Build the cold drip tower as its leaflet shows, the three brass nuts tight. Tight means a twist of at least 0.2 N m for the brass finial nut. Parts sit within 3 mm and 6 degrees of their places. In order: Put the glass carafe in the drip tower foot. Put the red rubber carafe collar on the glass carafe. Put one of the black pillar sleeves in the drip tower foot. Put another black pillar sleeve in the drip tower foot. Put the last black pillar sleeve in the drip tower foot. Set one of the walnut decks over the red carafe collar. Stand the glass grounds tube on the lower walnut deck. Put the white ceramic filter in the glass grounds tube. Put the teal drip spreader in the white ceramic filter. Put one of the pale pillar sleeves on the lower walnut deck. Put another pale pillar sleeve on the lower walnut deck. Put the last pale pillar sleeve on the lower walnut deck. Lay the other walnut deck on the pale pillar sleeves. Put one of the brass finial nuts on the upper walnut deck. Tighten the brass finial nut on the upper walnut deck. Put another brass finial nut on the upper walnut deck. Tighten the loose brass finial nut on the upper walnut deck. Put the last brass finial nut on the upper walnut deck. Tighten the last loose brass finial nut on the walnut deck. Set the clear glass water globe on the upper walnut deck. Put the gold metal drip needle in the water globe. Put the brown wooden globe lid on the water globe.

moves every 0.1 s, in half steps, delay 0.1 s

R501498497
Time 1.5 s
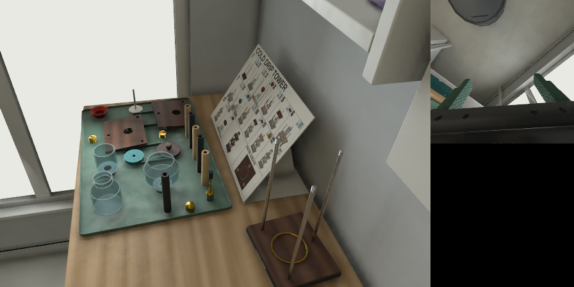C539 R308616385500600499411500546110e301519300

R498492496500498500500
R497480497500496500500
R491462495502486499500
R486446493506472499460
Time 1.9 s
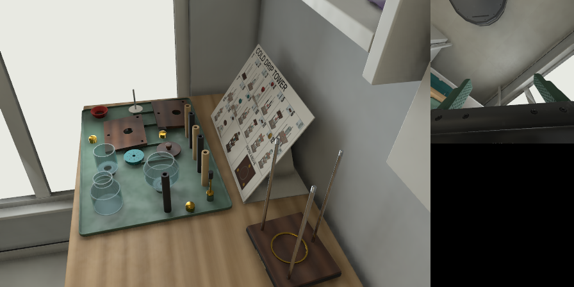C539 R307612384501600500409501541110e301518298

R478434490504456500460
R470428487500446500479
R470432487497450499500
R477440489496460500500
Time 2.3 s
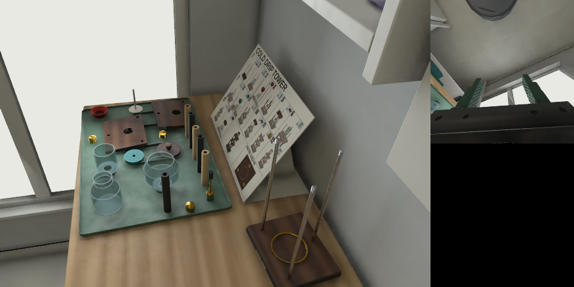C539 R302599383500600502401500511070e301517292

R485456491496476500500
R490470493498490501500
R494482496500496500500
R498492496
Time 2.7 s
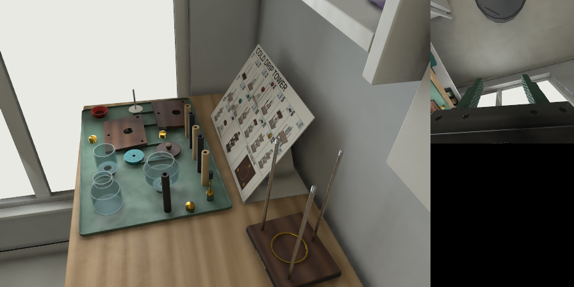C539 R298590381501600500400501495068e301516289

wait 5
R501498497
hold
hold
hold
B502501497
B509502491
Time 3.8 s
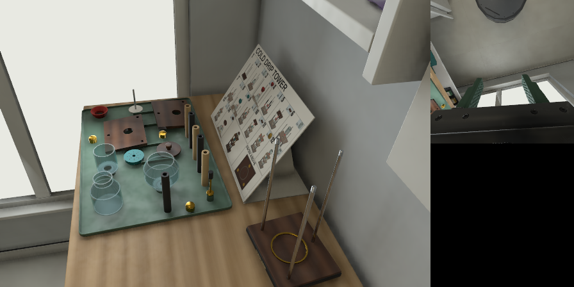C539 R298589381501600500400501495068e301516289

B517503482
B526505473
B535506464
B542507456
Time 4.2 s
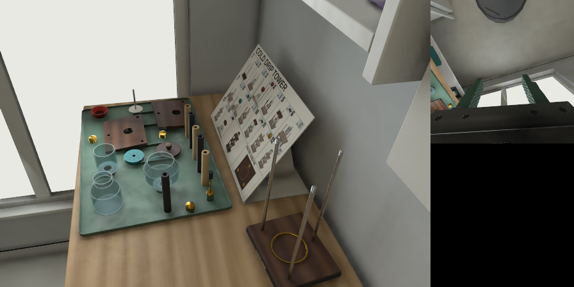C539 R308589388501600500400501502068e304516296

B549508448
B555509442
B560510437
B564510432
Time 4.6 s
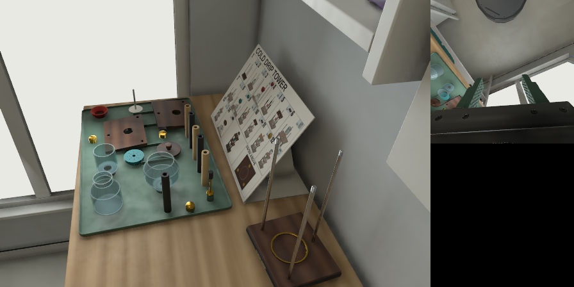C539 R337589406501600500402501518068e317516314

B567510429
R504500498 B569510427
B570510426
B569510427
